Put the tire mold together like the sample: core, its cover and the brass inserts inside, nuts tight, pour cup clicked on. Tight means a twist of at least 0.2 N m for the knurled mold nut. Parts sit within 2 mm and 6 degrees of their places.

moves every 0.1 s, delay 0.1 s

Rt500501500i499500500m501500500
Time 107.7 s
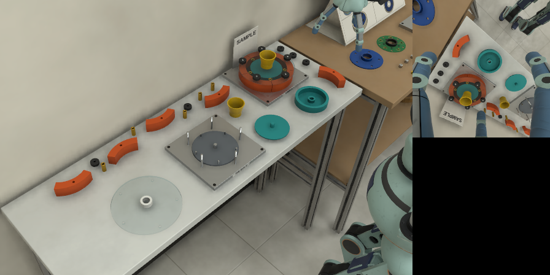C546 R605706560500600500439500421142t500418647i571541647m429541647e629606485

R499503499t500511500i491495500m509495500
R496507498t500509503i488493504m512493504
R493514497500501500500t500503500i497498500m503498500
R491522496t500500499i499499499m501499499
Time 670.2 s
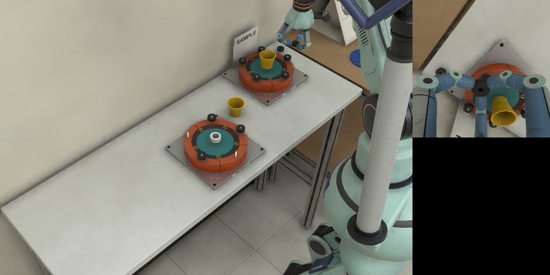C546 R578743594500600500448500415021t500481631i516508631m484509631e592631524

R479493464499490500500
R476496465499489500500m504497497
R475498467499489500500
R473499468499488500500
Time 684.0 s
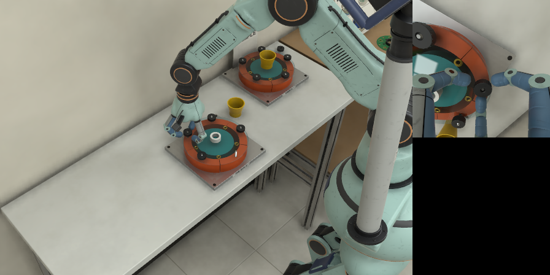C546 R489756501500600500427500568034t500474633i522512633m479512632e549632484

R500500501500447500500
R500500500500448500500
R499499500500448500500
R499500500500447500500
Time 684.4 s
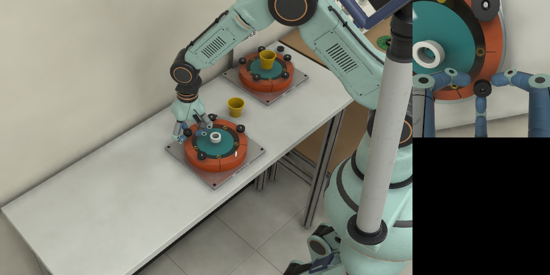C546 R489756502499600500400499496034t500474633i522512633m479512632e549632484

R500500499501447500500
R500500499501447500500
R500499500500448499500
R500500500500447499500
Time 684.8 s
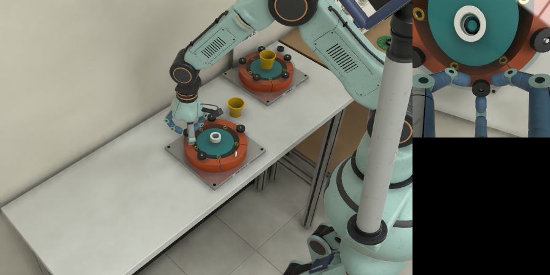C546 R489756501500600500433500426034t500474633i522512633m479512632e549632484

R501500500500447500500
R500500500500447500500
R500499500500447500500
R500499500500448500500
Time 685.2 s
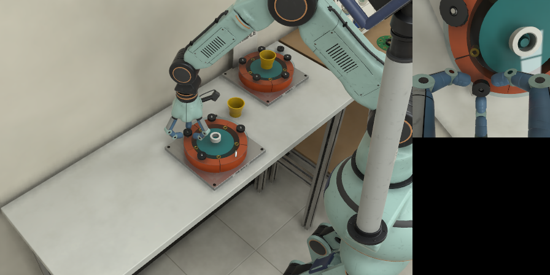C546 R489756501500600500506500400034t500474633i522512633m479512632e549632484

R500500500500448500500
R500500500500457500500
R501500500500468500500
R501500500500481500500
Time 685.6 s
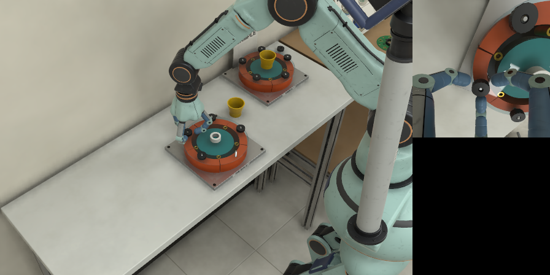C546 R489755501500600500568500427034t500474633i522512633m479512632e549632484

hold
hold
Rt500505500i497499500m503499501
Rt500513500i489494500m510495501
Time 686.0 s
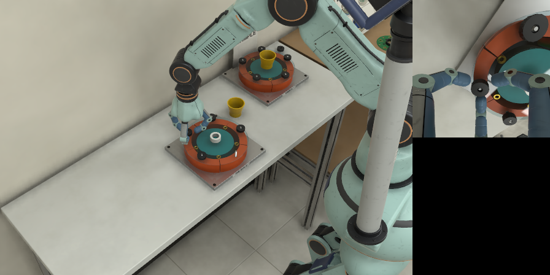C546 R490756501500600500576500435034t500474633i522512633m479512632e549632484

Rm510494500
Rt500499499i499500499m501500499
Rt500499496i500500497m502498496
Rt500502495i497499495m505497494
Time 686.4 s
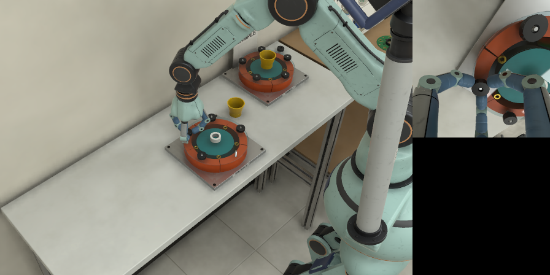C546 R489755502500600500576500435023t500480634i516509633m483510634e549632484

Ri496498496
Rt500506498i494497497m506496497
Ri495497498
hold
Rt500503499i498498499m503497498
R500499500500509500500
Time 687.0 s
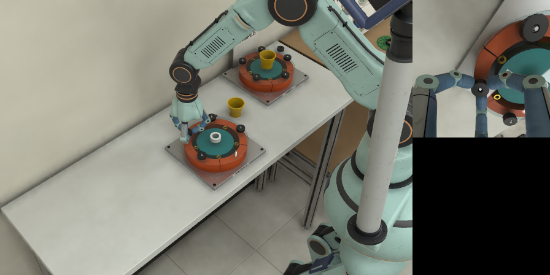C546 R489756501500600500576500435021t500480632i515509631m484510632e549632484

R500499500500520500500
R500500500500534500500
R500500500500546500500
R500500501500551500500t500504498i496498498m504496497
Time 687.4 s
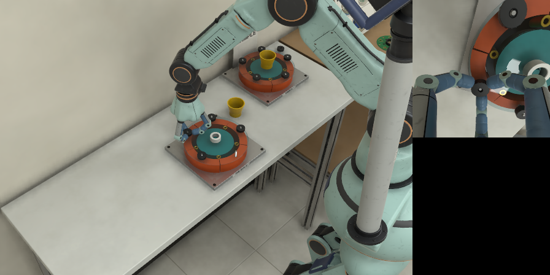C546 R489756501500600500546500411022t500480633i516508631m484510632e549632484

R500500501500552500500i495498497m505495496
R500500501500553500500i495497497m506494496
R500499501500553500500t500504498
R500500501500553500500
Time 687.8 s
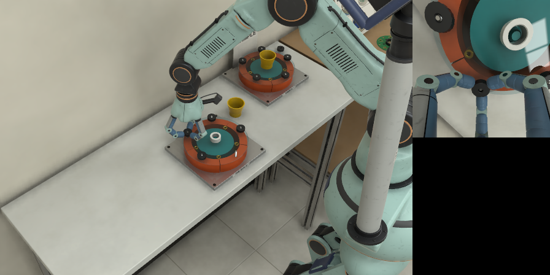C546 R489756501500600500470500405021t500481632i515509631m484510632e549632484

R500500501500552500500
R500500501500553500500
R500500501500554500500i494497496m505494496
R501500501500553500500
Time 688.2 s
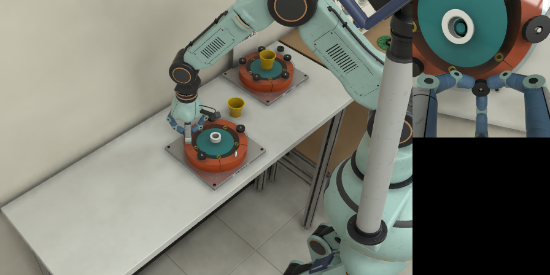C546 R489756501500600500411500454021t500481632i516509631m484510632e549632484

R501500501500553500500
R501500501500553500500
R501500501500553500500
R501500501500552500500
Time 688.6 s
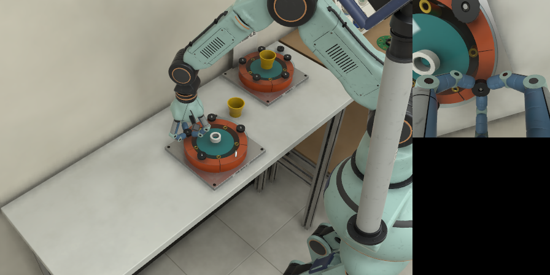C546 R489756501500600500405500531021t500481632i516509631m484510632e549632484

R501500501500553500500
R501500501500553501500
R501500501500553501500
R501500500500553500500
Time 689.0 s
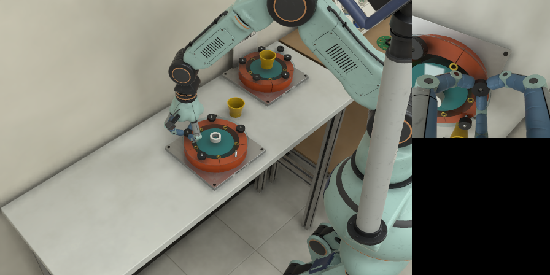C546 R489756502500600500456500590021t500481632i516509631m484510632e549632484

R501500500500553500500
R501500500500553500500
R501500500500553500500
R501500499500553500500
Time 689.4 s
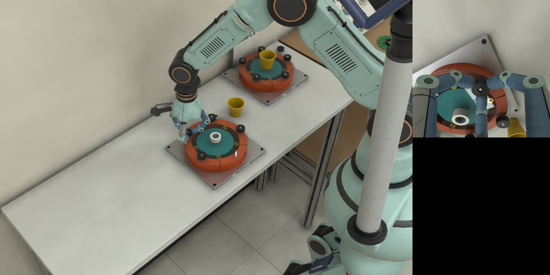C546 R489756502500600500533500595021t500481632i516509631m484510632e549632484

R501500499500553500500
R501500499500553500500
R501500499500553500500
R501500499500544500500
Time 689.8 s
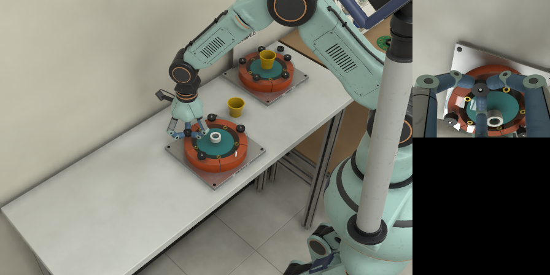C546 R489756502500600500590500543021t500481632i516509631m484510632e549632484

R501500499500533500500
R501500499500519500500
hold
Rm504494497
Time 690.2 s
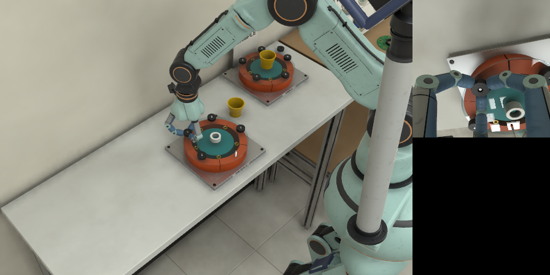C546 R489756502500600500600500503021t500480633i516508631m484510632e549632484

hold
Rt500504498i495497497m503495497
Rt500502499i498499499m502498499
Rt500499500i501500500m500501500
Rt500497500i502502500m498502500
Rt500496500i504503500m496503500
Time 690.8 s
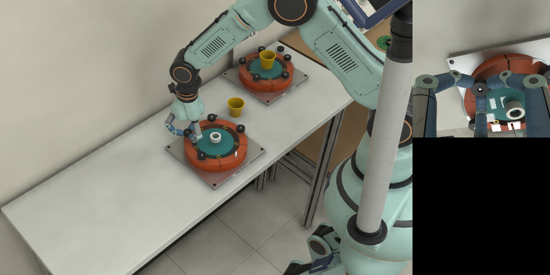C546 R489756502500600500600500503023t500479633i516508631m484510632e549632484

Rt500495500i505504500m495503500
Rt500497500i504503501m496502500
hold
hold
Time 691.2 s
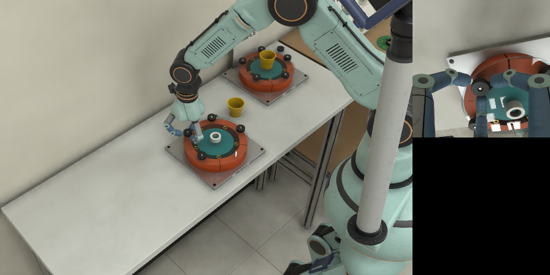C546 R490756501500600500600500503033t500474633i521512631m479513632e549632484

R499500500500491500500
R499500501500480500500
R500500501500467500500
R500500501500455500500
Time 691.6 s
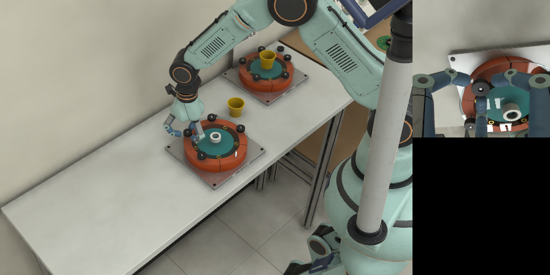C546 R489756501500600500598500518035t500474633i522512632m478513632e549632484

R500500500500449500500
R500500500500447500500
R500500500500447500500
R501500500500447500500
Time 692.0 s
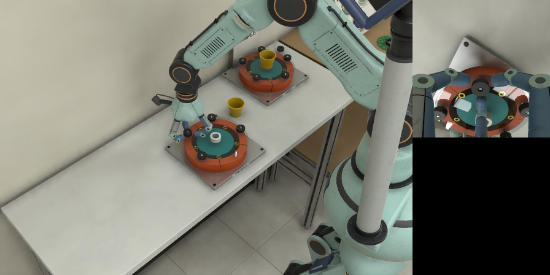C546 R489756502500600500562500579035t500474633i522512632m478513632e549632484

R501500500500448500500
R500500501500448500500
R499500501500448500500
R500500500500447500500
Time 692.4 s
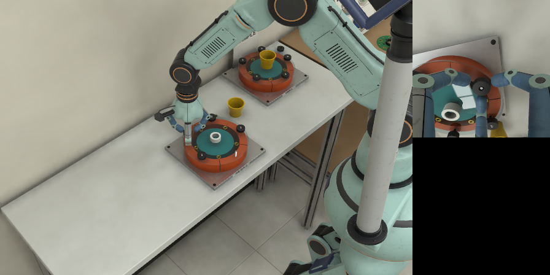C546 R490756502500600500498500600035t500474633i522512632m478513632e549632484

R500500499500447500500
R500500499500447500500
R500500500500447500500
R500500501500447500500
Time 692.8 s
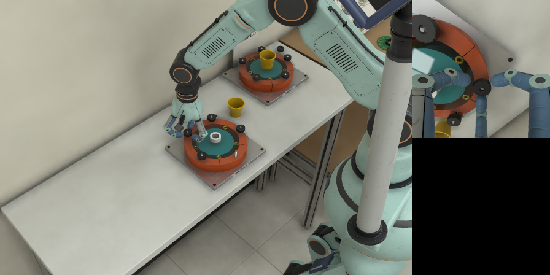C546 R489756502500600500421500561035t500474633i522512632m478513632e549632484

R500500501500447500500
R499500500500448500500
R499500499500447499500
R500500499500447499500
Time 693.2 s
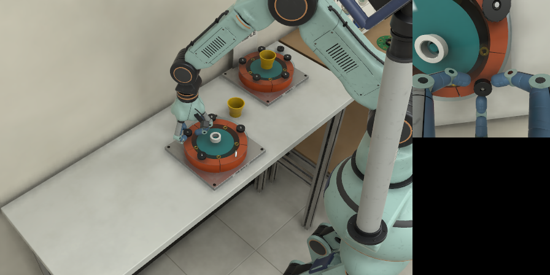C546 R489756502499600500401499486035t500474633i522512632m478513632e549632484

R500500499500448500500
R500500500500447500500
R500500500500448500500
R500500500500447500500
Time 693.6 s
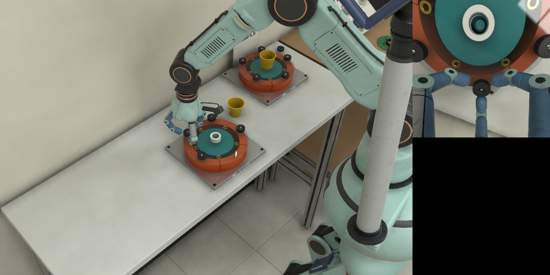C546 R489756502500600500440500420035t500474633i522512632m478513632e549632484

R500500500500447500500
R500500500500447500500
R500500500500447500500
R500500500500448500500
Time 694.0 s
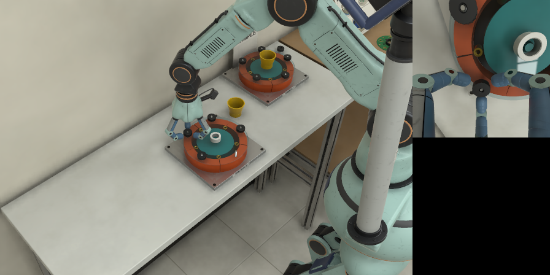C546 R489756502500600500516500401035t500474633i522512632m478513632e549632484

R500500500500457500500
R500500500500468500500
R500500500500481500500
hold
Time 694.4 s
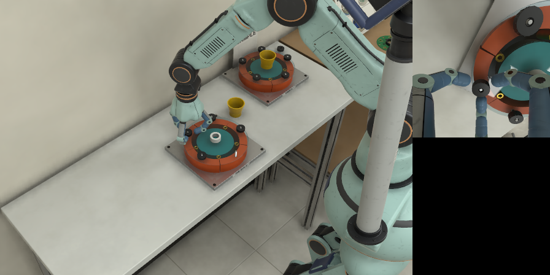C546 R489756502500600500572500430035t500474633i522512632m478513632e549632484

hold
Rt500505500i497499501m503498501
Rt500514500i490494501m510494501
Ri490494500m510494500
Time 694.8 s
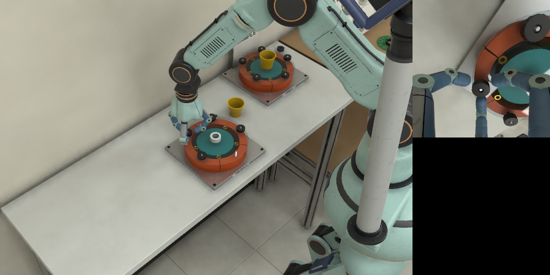C546 R489756502500600500576500435034t500475633i521512632m479513632e549632484

Rt500500499i498499499m502499499
Rt500499497i499499497m503498496
Rt500502496i496498495m505496494
Rt500502497i497498497m504498496
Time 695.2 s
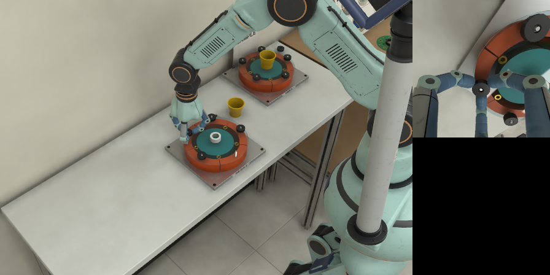C546 R489756502500600500576500435023t500480633i517510633m483510633e549632484

Rt500504498i496498498m505497497
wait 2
Rt500503499
R500499500500509500500
R500500500500520500500
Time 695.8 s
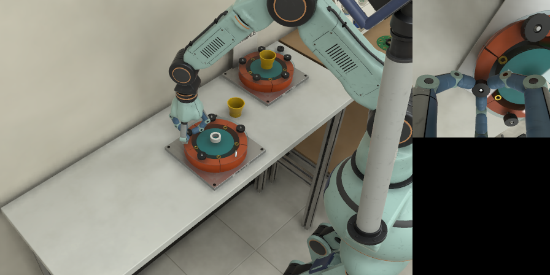C546 R489756502500600500575500434021t500481632i516509632m484510632e549632484

R500500500500534500500
R501499500500546500500
R501499500500551500500t500504498m505496497
R501499500500552500500i495497497m505495497
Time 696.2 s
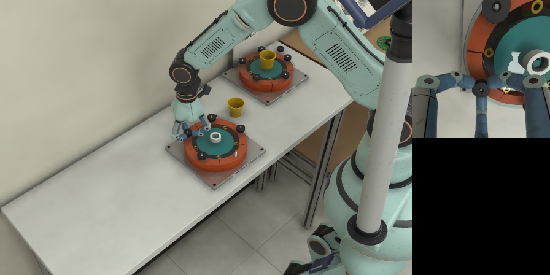C546 R489756501500600500528500404021t500481632i516509632m484510632e549632484

R501500500500553500500t500505498i494497497m506494496
R500500500500553500500
R500500500500553500500
R501500500500552500500
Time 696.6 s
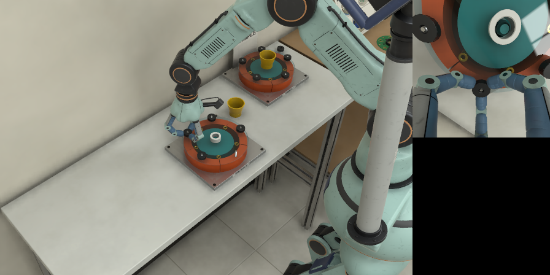C546 R489756501500600500452500412020t500482632i516509632m484509632e549632484

R501500500500553500500
R501499500500553500500
R501499501500553500500
R501500501500553500500
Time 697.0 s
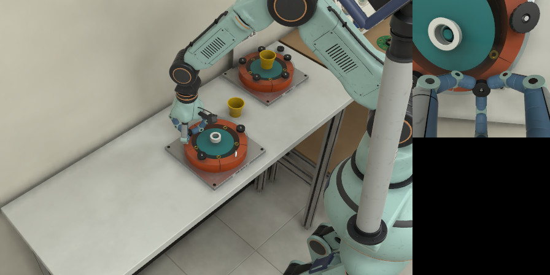C546 R489756501500600500404500473020t500482632i516509632m484510633e549632484

R500500501500553500500
R500500501500553500500
R500500501500552500500
R500500501500553500500
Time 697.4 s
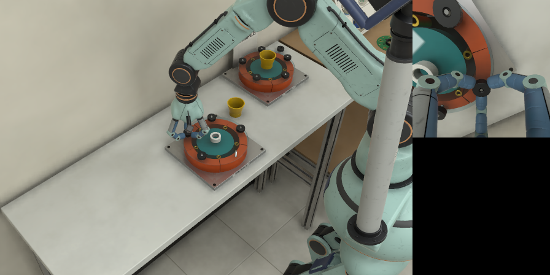C546 R489756501500600500413500550020t500482632i516509632m484509632e549632484

R500500501500553501500
R501500501500553501500
R501500501500552500500
R501500501500552500500
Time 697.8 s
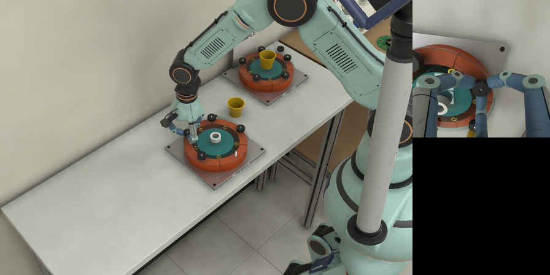C546 R489756501500600500465500594020t500482633i516509632m484509632e549632484

R501500501500553500500
R501500501500553500500
R501500501500553500500
R501500501500553500500
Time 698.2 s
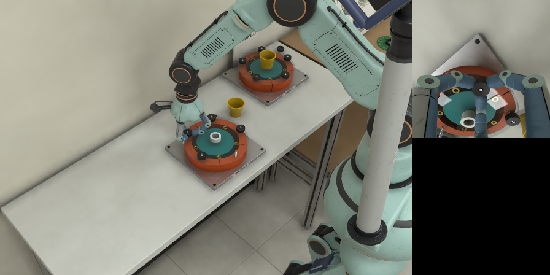C546 R489756502500600500551500586020t500481633i516508632m484509632e549632484

R501500501500552500500
R500500501500552500500
R500500501500544500500
R500500501500533500500
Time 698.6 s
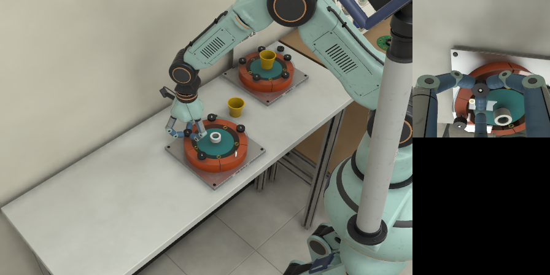C546 R489756502500600500597500526020t500481633i515508632m484509632e549633484

R500500501500519500500
hold
hold
Ri496498498m505496497
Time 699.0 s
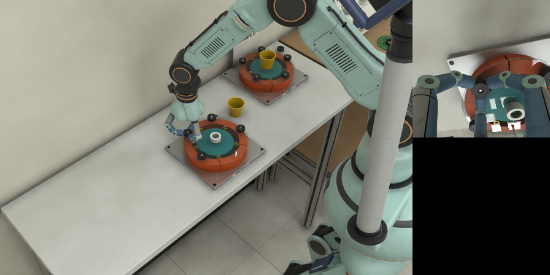C546 R489756502500600500600500503021t500481633i515509632m483509633e549633484

Rt500502499i498499499m502498499
Rt500499500i501500500m499500500
Rt500497500i503501500m498501500
Rt500495500i504502500m496502500
Rt500494500i506504500m495503499
Rt500496500m496503499
Rm498502500
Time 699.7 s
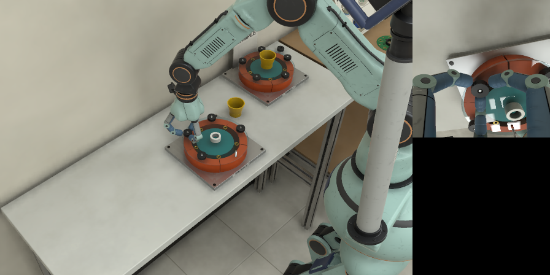C546 R489756502500600500600500503030t500476633i519511632m479511633e549633485

Rm500501500
R500500500500491500500
R500500500500480500500
R500500499500466500500
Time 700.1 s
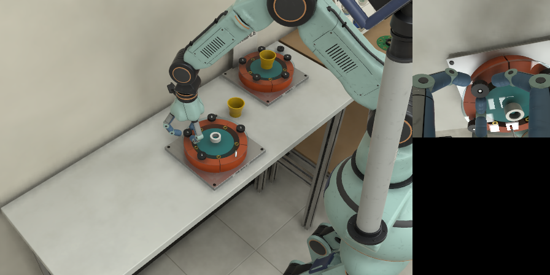C546 R489756502500600500600500508035t500474633i522513632m477513632e549633485

R500500499500455500500
R501500500500449500500
R501500500500447500500
R500500500500447500500
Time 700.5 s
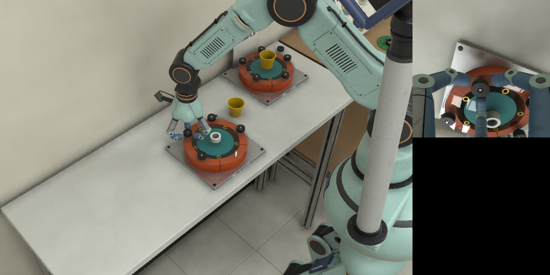C546 R489756502500600500576500564035t500474633i522513632m477513632e549632484

R500500499500448500500
R500500499500447500500
R499500500500447500500
R499500501500447500500
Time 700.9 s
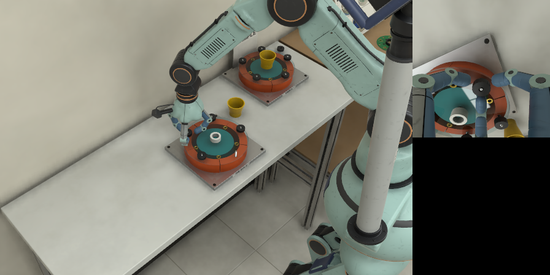C546 R489756502500600500517500598035t500474633i522513632m477513632e549632484

R500500500500448500500
R500499500500448500500
R500500501500447500500
R500500501500447500500
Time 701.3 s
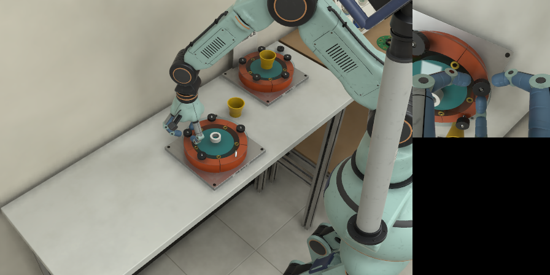C546 R489756502500600500442500582035t500474633i522513632m477513632e549632484

R500500500500447499500
R500500499500447499500
R500500499500447500500
R500500500500447500500
